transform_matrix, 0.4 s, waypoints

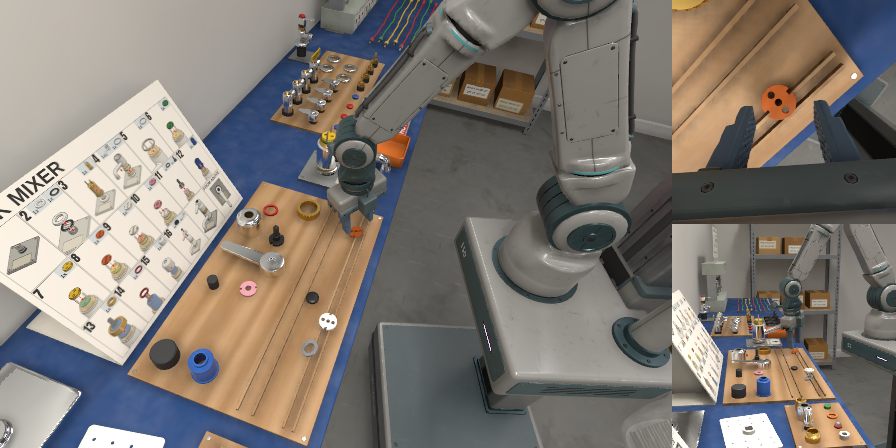R 405 -107 45, -14 -10 -98, -82 -55 17, 48. Camera 499 431 641, -6 -66 -75, -100 -1 9
matrix: 0.561 -0.815 -0.144 0.405 -0.828 -0.553 -0.097 -0.107 -0.001 0.173 -0.985 0.045; gripper: 0.048

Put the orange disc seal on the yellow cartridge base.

matrix: 0.559 -0.817 -0.144 0.406 -0.829 -0.551 -0.095 -0.107 -0.001 0.172 -0.985 0.017
